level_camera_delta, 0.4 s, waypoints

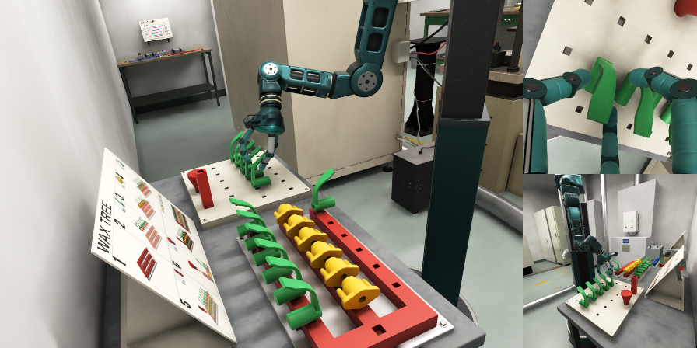R -60 409 918, -36 93 -6, -33 -6 94, 48, tips 0 -32 152, 28 16 153, -28 16 153. Base. Camera 1369, -6 44 90, 99 13 0

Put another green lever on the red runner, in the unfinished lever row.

R496547499509499471499t500500500i500500500m499501500 B500500500
